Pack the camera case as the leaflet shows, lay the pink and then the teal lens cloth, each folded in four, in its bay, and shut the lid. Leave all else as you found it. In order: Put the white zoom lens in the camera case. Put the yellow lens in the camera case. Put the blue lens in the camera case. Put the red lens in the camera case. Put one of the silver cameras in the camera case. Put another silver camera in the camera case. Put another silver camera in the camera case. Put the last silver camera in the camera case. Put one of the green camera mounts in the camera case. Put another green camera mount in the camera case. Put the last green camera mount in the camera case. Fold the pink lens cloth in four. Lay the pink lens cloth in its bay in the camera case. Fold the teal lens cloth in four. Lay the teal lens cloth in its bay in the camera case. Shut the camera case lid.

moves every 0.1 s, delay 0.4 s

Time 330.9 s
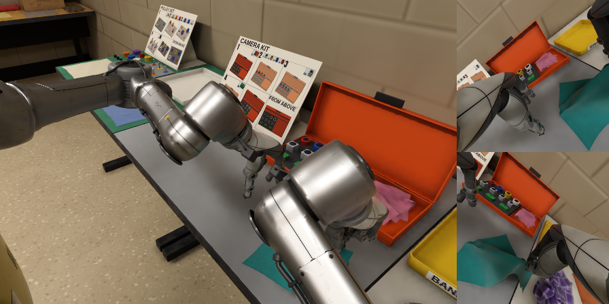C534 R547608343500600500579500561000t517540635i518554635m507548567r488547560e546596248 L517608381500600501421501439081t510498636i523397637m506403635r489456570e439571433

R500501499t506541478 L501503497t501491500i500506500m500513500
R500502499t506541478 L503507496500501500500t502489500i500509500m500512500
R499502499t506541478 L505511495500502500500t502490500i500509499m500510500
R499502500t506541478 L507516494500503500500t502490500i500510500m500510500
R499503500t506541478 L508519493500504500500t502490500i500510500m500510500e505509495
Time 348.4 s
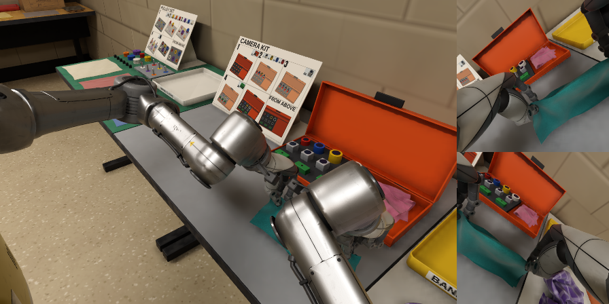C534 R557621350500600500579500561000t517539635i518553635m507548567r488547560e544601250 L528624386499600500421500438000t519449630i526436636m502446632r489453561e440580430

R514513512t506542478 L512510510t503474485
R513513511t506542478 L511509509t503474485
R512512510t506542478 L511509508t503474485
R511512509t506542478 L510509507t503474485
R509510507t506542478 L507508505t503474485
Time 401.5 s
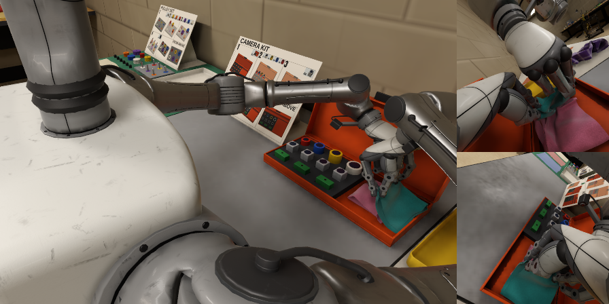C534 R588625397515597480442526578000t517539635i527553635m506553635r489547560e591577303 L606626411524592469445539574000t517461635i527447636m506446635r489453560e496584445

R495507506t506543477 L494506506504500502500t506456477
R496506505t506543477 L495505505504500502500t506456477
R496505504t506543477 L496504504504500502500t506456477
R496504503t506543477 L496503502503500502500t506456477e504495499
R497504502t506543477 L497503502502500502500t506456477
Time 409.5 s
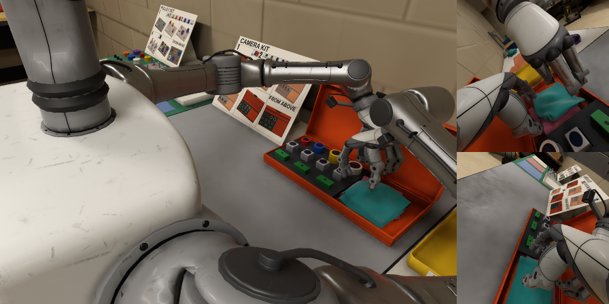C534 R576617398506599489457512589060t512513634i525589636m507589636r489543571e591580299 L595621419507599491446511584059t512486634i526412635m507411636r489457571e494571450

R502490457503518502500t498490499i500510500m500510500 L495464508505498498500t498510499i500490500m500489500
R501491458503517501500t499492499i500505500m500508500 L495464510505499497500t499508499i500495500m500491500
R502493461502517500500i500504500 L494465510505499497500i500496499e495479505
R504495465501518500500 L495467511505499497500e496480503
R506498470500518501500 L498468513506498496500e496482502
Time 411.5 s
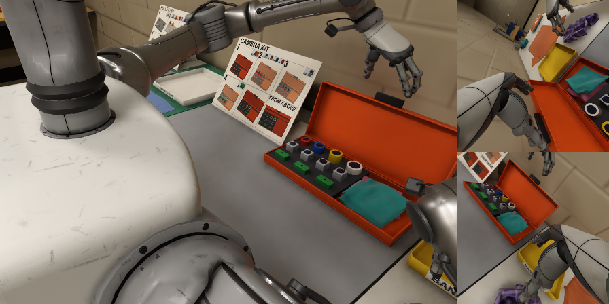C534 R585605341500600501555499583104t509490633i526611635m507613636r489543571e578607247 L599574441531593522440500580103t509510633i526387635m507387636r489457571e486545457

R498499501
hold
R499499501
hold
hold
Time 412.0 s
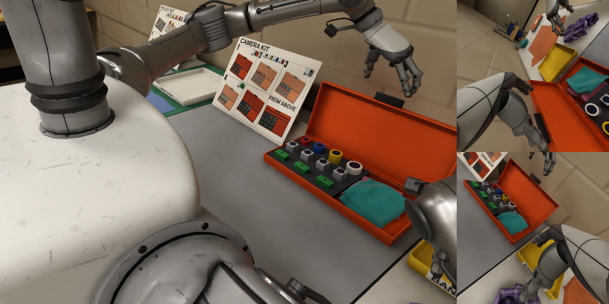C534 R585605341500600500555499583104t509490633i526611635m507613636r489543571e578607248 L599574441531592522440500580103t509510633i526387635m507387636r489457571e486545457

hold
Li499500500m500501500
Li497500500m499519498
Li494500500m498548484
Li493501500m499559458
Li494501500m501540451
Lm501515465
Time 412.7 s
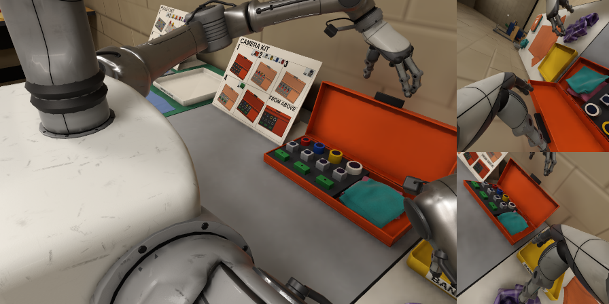C534 R585605341500600500555500583104t509490633i526611635m507613636r489543571e578607249 L599574441531592522441500580103t509510633i525387635m507393636r489457571e486545457

Lm501503486
Lm501501495
hold
L500500501t501496501i500503501m500500499
L502501503500499500500t500494501i500504501
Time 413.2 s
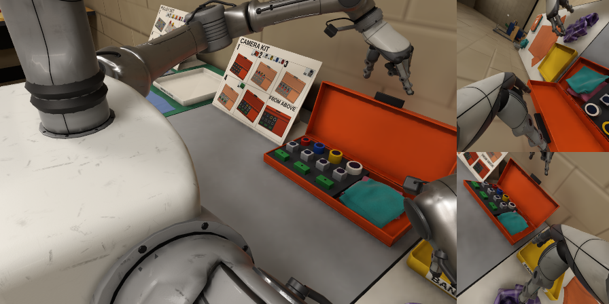C534 R585605341500600500555500583104t509490633i526611635m507613636r489543571e578607249 L599574441531592522441500580073t509510633i517388634m506452583r489457571e486545457

L504504506499499501500t500481503i500517504m500500498r500499498
L507507509498499501500t500499500i500501500m500500501r501500500
L509510511498498500500i500497499m500500501r500500501
L511512514498498500500t499508498m500500501
L512514516498498501500
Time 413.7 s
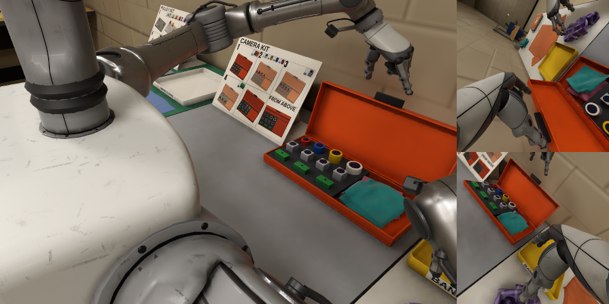C534 R585605341500600500555499583104t509490633i526611635m507613636r489543571e578607249 L599575442530593522440500580065t510504634i517392636m507453580r489457571e487545457

L513516514498498501500
L512517511498498501500
L508516507
L504513504500500500500
L501509502500500500500
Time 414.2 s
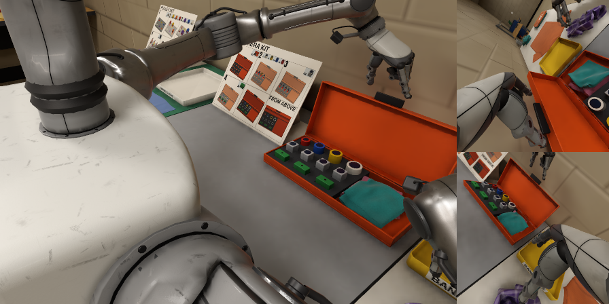C534 R585605341500600500555500583104t509490633i526611635m507613636r489543571e578607249 L606582449528594519437503578064t509505634i517396637m507453580r489456572e494549452

L500504501
L499501500
L498499500500500500500
Li500495498
hold
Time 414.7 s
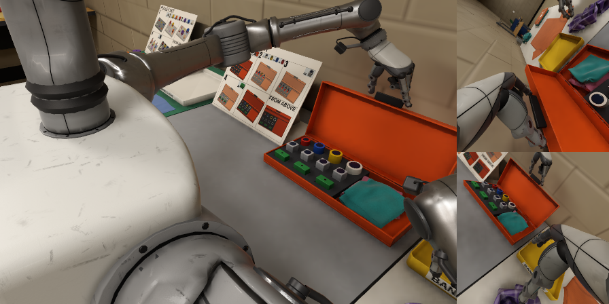C534 R585605341500600500555499583104t509490633i526611635m507613636r489543571e578607249 L609589451527595517437504577064t509505634i517396637m507453580r489456572e498552449

Li499494497
Li499494497
L498499500i500494497
Li500497499
Li500498499
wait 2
L499499499t500496500i500494498
L499499498t501495500
L499499497t501495500
L499499497t501495500
Lt501495500i500495499
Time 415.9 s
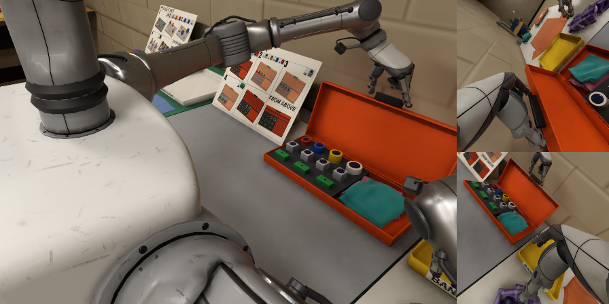C534 R585605341500600500555499583104t509490633i526611635m507613636r489543571e578607249 L609589452526595517437504577065t509505634i516396636m507453580r489456572e498552449

Lt501495500
L499499499t500498501i500499500r500500499
Lt500493501i500506502m500500498r500500498
Lt500488501i500512503m500500496r500500497
Lt500485500i500513503r500500497
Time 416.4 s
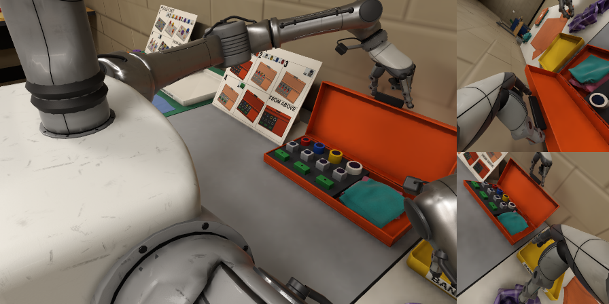C534 R585605341500600500555500583104t509490633i526611635m507613636r489543571e578607249 L609589451526595517437504577059t511498634i516391635m507453580r489456572e498552449

Lt500485500m500500497r500500497
Lt500486500m500500497r500500497
Lt500486500i500506501m500500497r500500497
Lt500486500m500500497r500499497
Lt500486500m500500497r500499497
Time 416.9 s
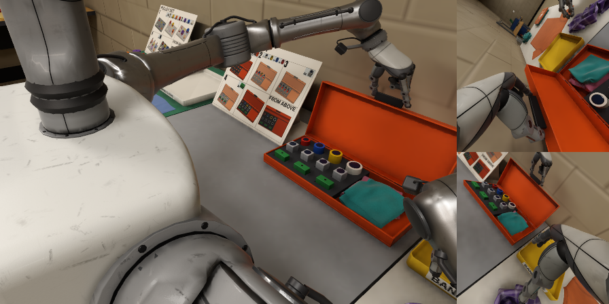C534 R585605341500600500555500583104t509490633i526611635m507613636r489543571e578607249 L609589451526595517437504577052t511495634i516400638m507453577r489456569e498552449

Lt500486500m500500497r500499497
L499499498t500486500m500500497r500499497
L496498496t500486500m500499497
L493497493501500499500t500486500r500499498e492499505
L489496491501500498500t500486500i501505501r500499499e489499510
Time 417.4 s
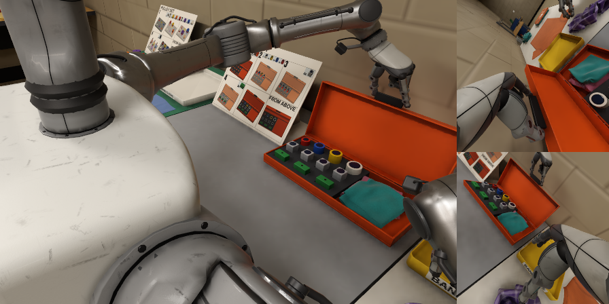C534 R585605341500600500555500583104t509490633i526611635m507613636r489543571e578607249 L609589451526595517437504577051t511495634i516401638m507453572r489456564e498552449

Re500500501 L487496489501500498500t500486500m500499499e486500510
L485496488501500498500t500486500
L482496487502500498500t500486500
L480497486502501498500t500486500
L479498485501501497500t500487500
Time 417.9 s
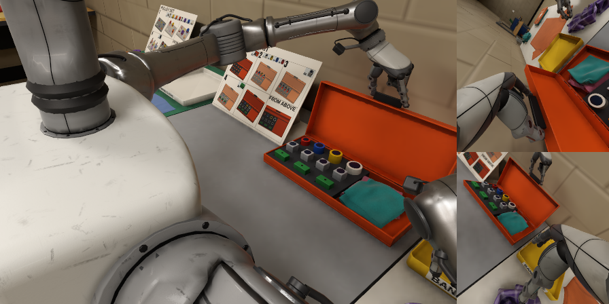C534 R585605341500600500555500583104t509490633i526611635m507613636r489543571e578606249 L607588449528594518437503577052t511495634i516401638m507452568r489454560e494552452

L478500483501500497500t500487500
L478502482502500497500t500487500
L478503482502500497500t500487500
L478504483502500497500t500487500i499506501
L478505483502500497500t500487500
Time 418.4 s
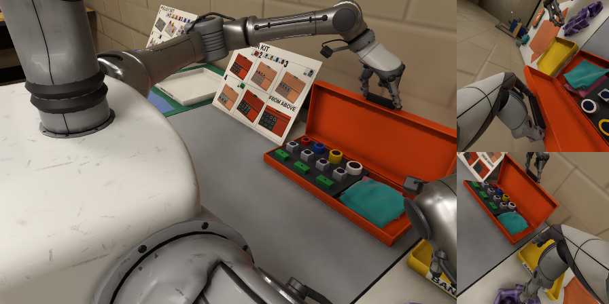C534 R585605341500600500555500583104t509490633i526611635m507613636r489543571e578607249 L598586443532592522437504578052t511494634i517400638m507451568r489454560e483552459

L478507484501500497500t500487500e481504508
L478508484501500497500t501487500
L479509485501500498500t501487500
L482509486501500498500t501487500
L485509487501500498500t501487500
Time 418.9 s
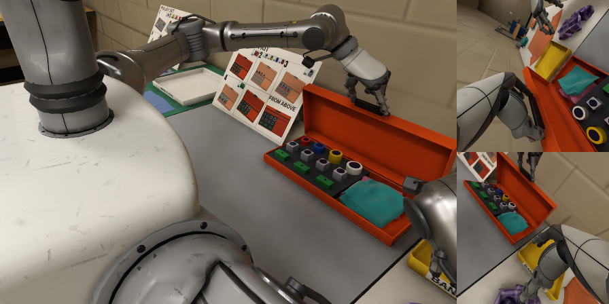C534 R585605341500600500555500583104t509490633i526611635m507613636r489543571e578607249 L587587435538589526437504578052t511494634i517401638m507451568r489454560e471554464

L487510489501500498500t501487500
L488509491501500498500
L490508493501500498500
L493506495
L496503497
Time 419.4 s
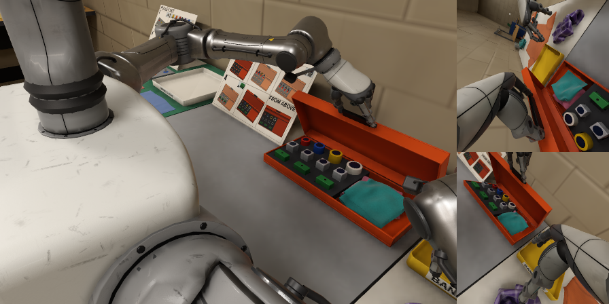C534 R585605341500600500555500583104t509490633i526611635m507613636r489543571e578607249 L577592427542586529438504578052t511494634i517401638m507451568r489454560e462557467

hold
hold
L499502498500499499500
L497504496
L494507495500499498500
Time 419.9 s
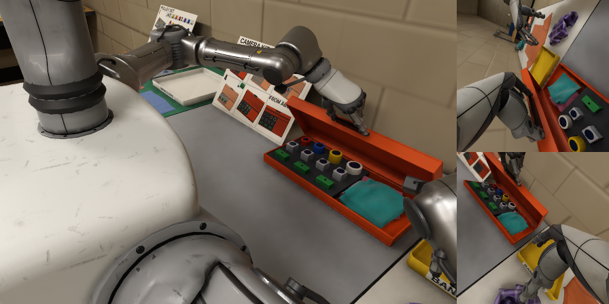C534 R585605341500600500555500583104t509490633i526611635m507613636r489543571e578607249 L573595424544585530438504579052t511494634i517401638m507451568r489454560e459560468

L492509493
L491511492501499498500
L490512491502500497500
L489514490501500497500
L488517490501499497500
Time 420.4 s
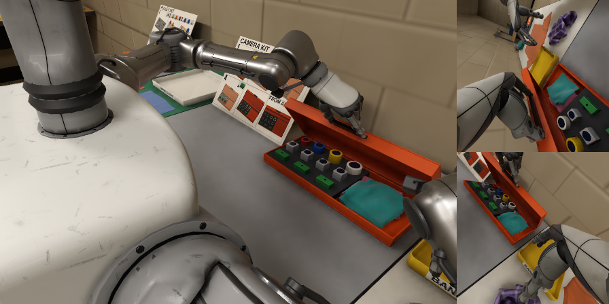C534 R585605341500600500555499583104t509490633i526611635m507613636r489543571e578607249 L571597423545584531438505578052t511494634i517401638m507451568r489454560e458562468

L487518489502499497500
L487520488502500497500
L488521488502500497500
L489522489502500497500
R499499499 L490523491502500497500
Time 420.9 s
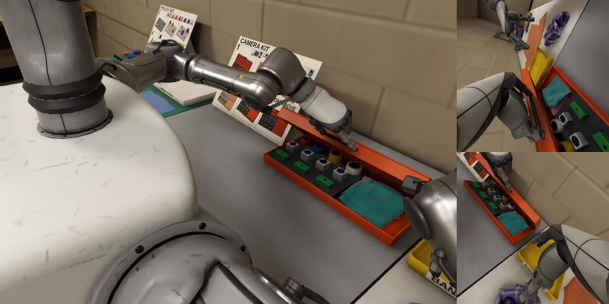C534 R585605341500600500555500583104t509490633i526611635m507613636r489543571e578607249 L565603418549580534437505578052t511495634i517401638m507451568r489454560e454569468

L490523491502499496500t503485500i499504500
L492523492502499496500
L493522494501500497500
L494521495501500497500
L495520496502499497500
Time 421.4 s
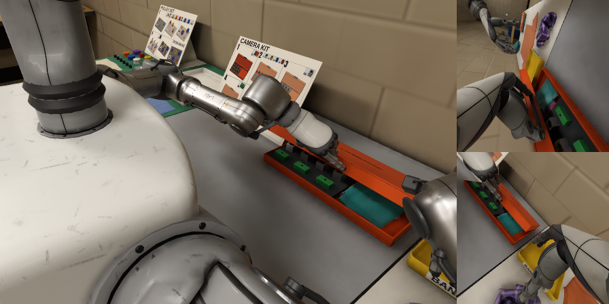C534 R585604341500600500555499583104t509490633i526611635m507613636r489543571e578607249 L559616413553576538438505578053t511495634i517402638m507451568r489454560e448585466

L496517497
L496514497501499498500
L498511498
L499508499
L499504499500500499500t504484500i498503500
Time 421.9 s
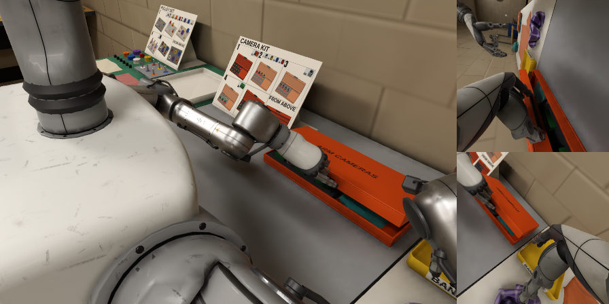C534 R585604341500600500555500583104t509490633i526611635m507613636r489543571e578607249 L556626411557572540438505578053t511496634i517402638m507451568r489454560e444594462

L500501500t504484500
Lt504484500
Lt505485500i498503500
L500499500t505485500
L500500500t505484500
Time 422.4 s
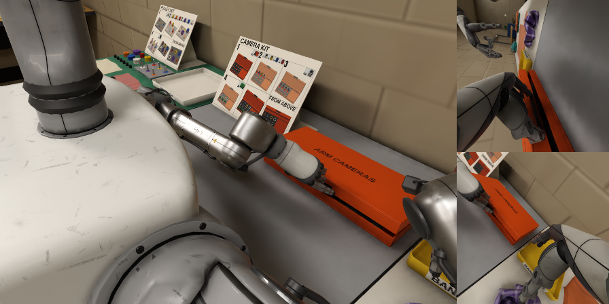C534 R585604341500600500555500583104t509490633i526611635m507613636r489543571e578607249 L555630410558571540439505579053t511496634i517402638m507451568r489454560e442600460

L500501500500499499500t505484500i498503500
L499502500t505484500
L499503500t505485500
L499503500501499499500t505484500
L499502499t505485500
L499502499t505485500
L499502499t505485500
